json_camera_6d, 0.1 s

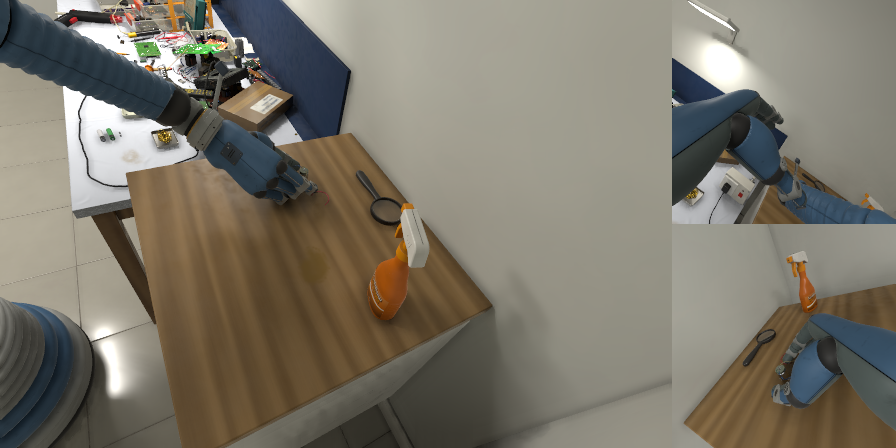R -86 -119 834, 54 14 83, 55 69 -48, 35, tips 26 34 198, 27 120 200, 11 70 120, -19 65 107. L -461 -411 537, 82 52 23, -37 81 -46, 154, tips 26 17 196, 37 -167 199, 7 -168 200, -22 -169 194. Camera 591, 15 -64 -75
{"right": {"position": [-0.086, -0.119, 0.834], "rotation": [0.637, -0.711, -0.298, 0.546, 0.689, -0.478], "gripper": 0.035, "thumb": [0.026, 0.034, 0.198], "index": [0.027, 0.120, 0.200], "middle": [0.011, 0.070, 0.120], "ring": [-0.019, 0.065, 0.107]}, "left": {"position": [-0.461, -0.411, 0.537], "rotation": [0.426, -0.292, -0.857, -0.374, 0.805, -0.460], "gripper": 0.154, "thumb": [0.026, 0.017, 0.196], "index": [0.037, -0.167, 0.199], "middle": [0.007, -0.168, 0.200], "ring": [-0.022, -0.169, 0.194]}}

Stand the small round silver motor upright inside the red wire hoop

{"right": {"position": [-0.086, -0.119, 0.834], "rotation": [0.637, -0.711, -0.298, 0.545, 0.689, -0.477], "gripper": 0.029, "thumb": [0.026, 0.039, 0.198], "index": [0.027, 0.115, 0.200], "middle": [0.011, 0.070, 0.120], "ring": [-0.019, 0.065, 0.106]}, "left": {"position": [-0.461, -0.411, 0.537], "rotation": [0.425, -0.291, -0.857, -0.373, 0.806, -0.459], "gripper": 0.154, "thumb": [0.026, 0.017, 0.196], "index": [0.037, -0.167, 0.199], "middle": [0.007, -0.168, 0.200], "ring": [-0.022, -0.169, 0.194]}}
